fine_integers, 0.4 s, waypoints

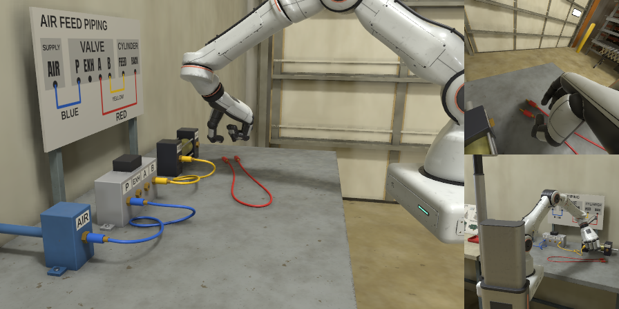R 569 -419 924, 13 -30 -94, -93 -38 -1, 13, tips 25 42 155, 25 91 156, 9 62 106, -14 57 94, -30 56 85. Camera 588 891 1232, -3 -97 -26, -100 2 1
56897,-41877,92382,24314,-16380,4149,1252,2454,4237,15481,2452,9055,15647,902,6182,10556,-1401,5718,9356,-3030,5557,8473

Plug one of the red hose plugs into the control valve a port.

56442,-43188,91869,24030,-16473,4223,1248,2458,4240,15481,2411,9019,15637,895,6194,10581,-1401,5717,9361,-3011,5559,8485
